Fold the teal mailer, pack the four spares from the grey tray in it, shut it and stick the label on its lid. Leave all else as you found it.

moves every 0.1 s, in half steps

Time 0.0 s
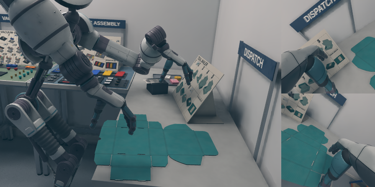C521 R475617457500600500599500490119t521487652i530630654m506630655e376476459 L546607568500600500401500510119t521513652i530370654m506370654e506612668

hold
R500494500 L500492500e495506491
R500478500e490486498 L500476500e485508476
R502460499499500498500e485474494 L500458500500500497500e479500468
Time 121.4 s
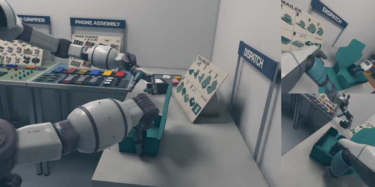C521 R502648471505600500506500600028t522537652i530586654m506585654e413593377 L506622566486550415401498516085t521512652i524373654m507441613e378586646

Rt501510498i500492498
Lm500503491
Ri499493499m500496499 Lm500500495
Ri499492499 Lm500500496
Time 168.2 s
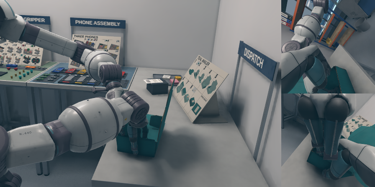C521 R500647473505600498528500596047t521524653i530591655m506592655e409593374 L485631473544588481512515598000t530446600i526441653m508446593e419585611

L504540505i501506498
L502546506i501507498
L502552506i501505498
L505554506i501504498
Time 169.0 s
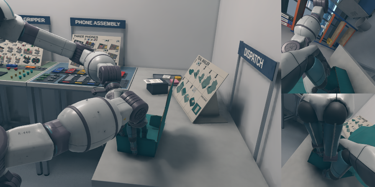C521 R499647473505600498528500596046t521525653i530592655m506591655e409594374 L484631473545587480512516598000t529446600i526441653m508446593e418586610

Rt502502500m500499499 Li501503498
hold
hold
L506562508i501505499
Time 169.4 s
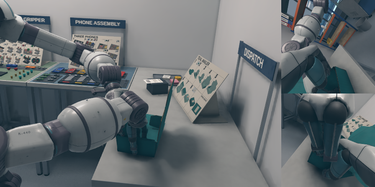C521 R499647473505600498528500596046t521525653i530592655m506591654e409594374 L484631473545587480512517598000t530446600i526440653m508446593e418587610

Rt501503500
hold
Li501504498
Li501503498
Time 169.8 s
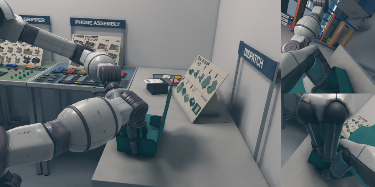C521 R499647473505600498528500596046t521525653i530592655m506591654e409594374 L484631473545587480512517598000t530446600i526441653m508446593e418587610

L506560508i501504498
L508552506
Rm500500501 L508542506i501507498
L508534506
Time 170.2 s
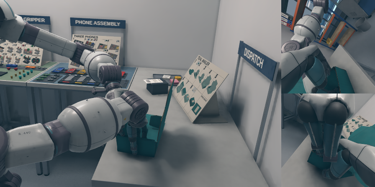C521 R500647473505600498528500596046t522525653i530592655m506591655e409594374 L484631473544587480512516598000t530446600i526441653m508446593e418586610

L508526506i502509496
L507522505i501507497
L507520505i501508496
Rt499500500m500499499 Li501508496
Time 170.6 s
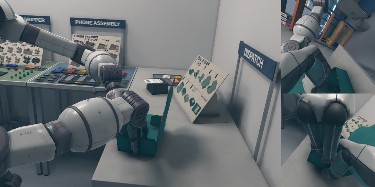C521 R500647473505600499528500596045t522527653i530592655m506592655e410593374 L485631473544588481512515598000t530446600i527445652m508446593e419586610

Rt499499500 Li502508496
Li501507497
Rt499498500 Li501508497
hold
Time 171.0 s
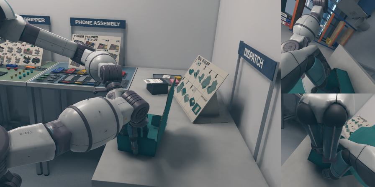C521 R500647473505600499528500596045t522526653i530592655m506591654e410593374 L485631473544588482512515598000t530446600i527447651m508446593e419586610

Li501508497
R501506502500498500500t500503500i500497500 L502514506i501507497
R502504499500496500500t500505500i500495500 L503502503i501505497
R500504497500494500500i500495500 L502482509
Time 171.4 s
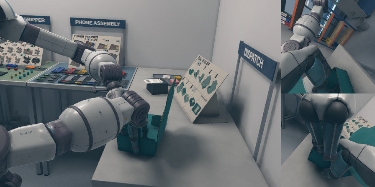C521 R500647473506600499526500597041t522528653i530589655m506591654e410593374 L485631473543588482512514598000t529448601i527445652m508446593e419585610

R501502494t500504500i500501500 L500454526498498501500
R498502494t500506499i499496499m500498500 L499438547497496505500i500502499
R496504493t501515497i499489498m500495499e499492496 L505446566493490516500i500499500
R495506494t502523494i499482496m500492498 L511466571487484526500i500497501
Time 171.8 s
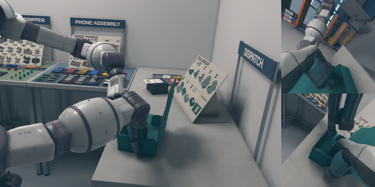C521 R500647472506600499525500597028t522537652i529584654m506587654e409592373 L486619484538591481505518598000t529446600i527445652m508446593e416580617

R499504496t502521494i500485496m500493498 L518484563484480531500i500498501
R497506497500500503500t502518494i500484495m500492498 L519496555484480531500i499498501e476496530
R500504497t502515495i500483495 L522498552486480530500e479496528
Ri500483495m500495499 L520498550486480530500i500499500e479500522
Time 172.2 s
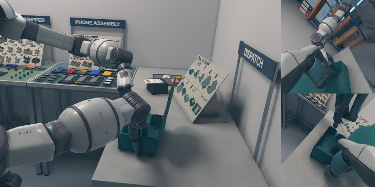C521 R500647471505600499525500597017t522543650i530580653m506581652e409592373 L489617496520595475485528595000t529446600i526441654m508446593e411578625

R499504498t502515495i500483495m500495499 L519502549484480531500e478506520
Rt502516495 L519498549484480528500
Rm500495499 L520500550484480528500i500499500
Rt502517495i499483495m501494499 L520500550484480528500
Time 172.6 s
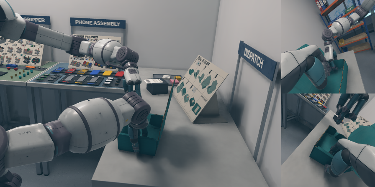C521 R500647471505600498525500597016t522543651i530579654m506580653e409592373 L493616506504594465465534587000t529446600i526441653m508446593e406579629

L518500550486480530500
L516500551486480530500
Rt502519494i500483494m500494498 L515500553486480530500
L515500553484480528500e481498518
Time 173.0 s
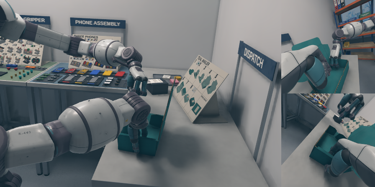C521 R500647471505600498525500597016t522542651i530578654m506579653e409592373 L495615515491590456447533578000t529446600i526441653m508446593e402580633

L516502551484480528500e483496517
L518504547486480530500
L523512544486480530500
L526520541486480530500
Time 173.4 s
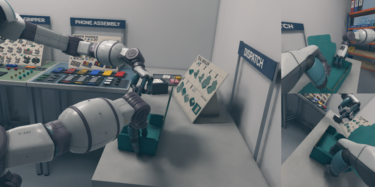C521 R500647471505600498525500597015t522543651i531578654m506579653e409592373 L500616526479579443428526564000t529446600i526441653m508446593e399580635

L526530535484480528500
Rm500493497 L530538530484480528500
L533550522486480530500
L537554517487480529500
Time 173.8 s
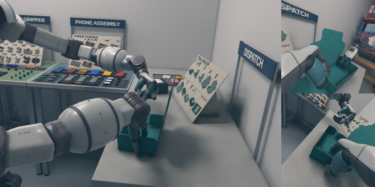C521 R500647471505600498525500597015t522543651i531578654m506579653e409592373 L506624532471566431415515550000t529446600i526441653m508446593e399585633

L537560514486480527500e511524476
L538560515484480528500
L537560514486480530500
L532554510489482524500
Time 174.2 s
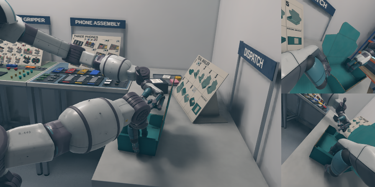C521 R500647471505600498525500597015t522543651i531578654m506579653e409592373 L514636535469552420407500536000t529446600i526441653m508446593e402591626

L517530505494490512500
hold
L500500500502498499500
hold
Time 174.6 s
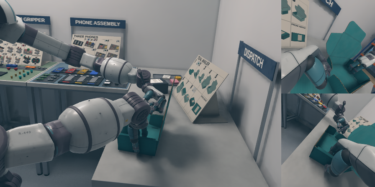C521 R500647471505600498525500597015t521543651i531578654m506579653e409592373 L516638535470550419406498534000t529446600i526441653m508446593e402593624

hold
L500500500
R500500500
L500496500
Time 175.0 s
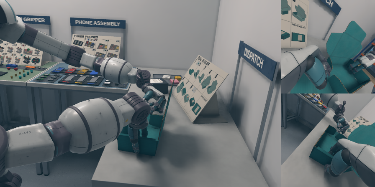C521 R500647471505600498525500597015t521543651i531578654m506579653e409592373 L516638535470550419406498533000t529446600i526441653m508446593e402592624

R497498500
Rt502518495m500492497
hold
hold
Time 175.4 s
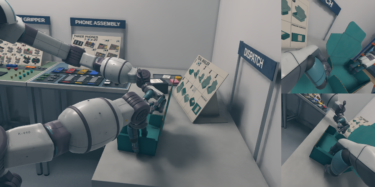C521 R500647471505600498525500597015t521543652i531578654m506579653e409592373 L516637535470550419406498533000t529446600i526441653m508446593e402592625

Lt500492505i501495502m500506499
Lt500491505i501493502m500501505
Lt500491505i502494502m499497508
Lt501495507i502493502m499497508
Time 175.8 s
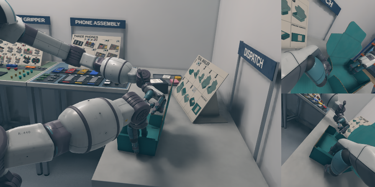C521 R500647471505600498525500597015t521542652i531578654m506579653e409592373 L516637535470550419406498533000t529440605i528430657m508446599e402592625

Lt500507512i502494501m499497508
Lt501510513i501494501m500496508
Lt502509512i501494501m500496508
Lt502511511m500495508
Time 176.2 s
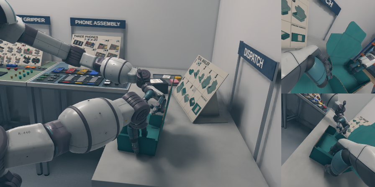C521 R500647471505600498525500597015t521542652i531578654m506579653e409592373 L516637535470550419406498533000t530448619i529426658m507443608e402592625

Lt502513511i501493501m500495508
Lt501513510i501493501m500494508
Lt500511509m500494508
Rt503518494i499484495m501492496 Lt499510508i500493501m500493507
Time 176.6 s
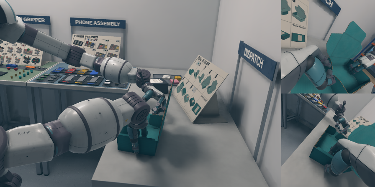C521 R500647471505600498525500597015t521542652i531578654m506579653e409592373 L516637535470550419406498533014t532463632i530421659m507436619e402592625

Rt502514496i499488496m500494497 Lt500510508i500493501m500492507
Rt501505499i500496499m500498499 Lt503510507i500493501m500492507
Rt500499500i500501500m500501500 Lt502510506i500494500m500492507
Lt497510506i500494500m500491506
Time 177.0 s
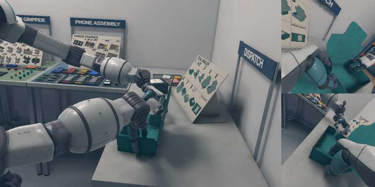C521 R500647471505600498525500597020t521539653i530580654m506580653e409592373 L516637535470550419406498533039t533478643i530413659m507424630e402592625

Ri500500499m500501500 Lt495511505i501494500m500491506
Rt500501499 Lt496511504i501491500m500490505
Lt498512503i501491500m500490505
Rt500502500i499500500m500501501 Lt498512502i500490500m499489505
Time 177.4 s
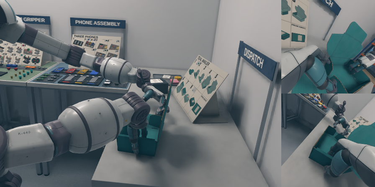C521 R500647471505600498525500597022t521538652i530580654m506581653e409592373 L516637535470550419406498533067t528493648i531402659m507411637e402592625

Rt501513497i499494499m500498500 Lt498512502i500490499m499489504
R500500497t503522493i499487496m500494498 Lt498513501i500493499m500489503
R499500496t503524492i500485495m500492497 Lt498513500i501493499m500488503
R497500497t502518494i500485496m500492498 Lt499513499i501489498m500488502
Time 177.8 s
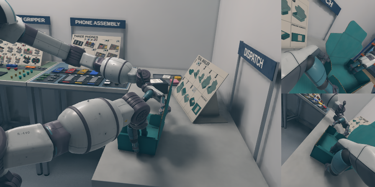C521 R500647470505600498525500597010t522548650i530577653m506579653e409592372 L516637535470550419406498533092t526508650i531392658m507398641e402592625

Ri500486496m501493498 Lt499513498i501489498m500488502
R499500498i499486496m501493498 Lt499513497i501489498m500487501
Rt502517494i499486495m500493497 Lt499511497i501489497m500487501
Ri499486495 Lt499508498i501490497m500487500
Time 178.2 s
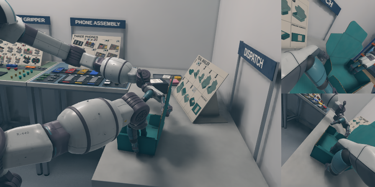C521 R499647470505600498525500597008t522548651i530576653m506577653e408592372 L516637535470550419406498533119t525526646i533376655m507379644e402592625

Lt499506498i501491497m500487499
Lt499505498i501489496m500487498
Ri500486496m501493498 Lt499506497i501490496m500487498
Lt499505497i500490496m500488498
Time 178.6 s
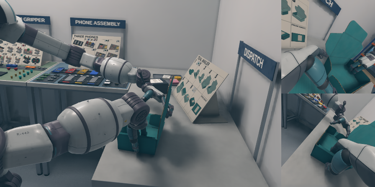C521 R499647470505600498525500597004t522550650i529574653m506575653e408592372 L516637535470550419406498533119t523533644i534363650m507362642e402592625

L498502501i500490495m500491499
Rt502516494i500486494m500493497 L492508506500496500500i501491495m500493499
L486516511500492500500i501492495m500495500
L484514508500492500500i501490494m500495500
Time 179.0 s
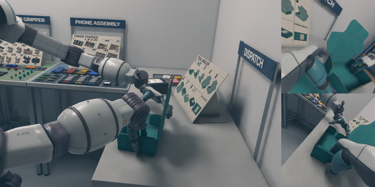C521 R499647470505600499525500597004t522550651i530574653m506575653e408592372 L514640536473550418405498530119t523536642i535351644m506352641e400593626

L487506500i501490493m500496500
L489502493i501490493m500496500
R502500499 L491506489i501490493m500496500
Li501490492m500496500
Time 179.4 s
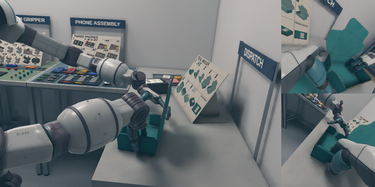C521 R499647470505600498525500597004t522550651i530574653m506575653e408592372 L512640535474550417404498529119t523536642i536337634m506347641e397594628

Li501493494m500496500
Li500495495m500496500
Li500494494m500496500
L500502497i501494494m500496500
